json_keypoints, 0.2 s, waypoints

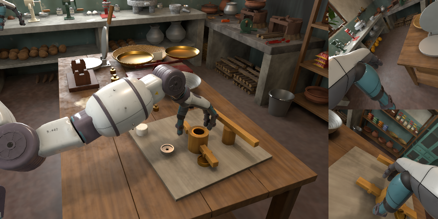R 454 -939 859, 0 0 -100, 74 -68 0, 93, tips 21 1 153, 30 115 154, 6 115 155. L 741 309 1053, 0 0 -100, -100 0 0, 119, tips 21 14 152, 30 -130 154, 6 -130 154. Base. Camera -286 -1153 1397, 78 35 -52, 41 -91 0
{"right": {"points": [454.1, -938.6, 978.6, 412.7, -900.2, 858.5, 496.0, -976.9, 858.7], "thumb": [21.4, 1.2, 153.3], "index": [29.7, 114.7, 154.5], "middle": [5.7, 114.8, 154.5]}, "left": {"points": [741.3, 309.5, 1173.1, 671.8, 309.4, 1053.1, 810.8, 309.4, 1053.2], "thumb": [21.4, 13.5, 151.9], "index": [29.9, -129.6, 153.6], "middle": [5.8, -130.1, 154.5]}, "base": [0.0, 0.0, 0.000]}

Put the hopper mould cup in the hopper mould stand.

{"right": {"points": [438.1, -951.3, 978.6, 396.8, -912.8, 858.5, 479.7, -989.9, 858.7], "thumb": [21.8, 1.1, 153.3], "index": [29.6, 115.0, 154.4], "middle": [5.7, 115.1, 154.5]}, "left": {"points": [741.3, 309.4, 1173.2, 671.8, 309.4, 1053.2, 810.8, 309.4, 1053.2]}}
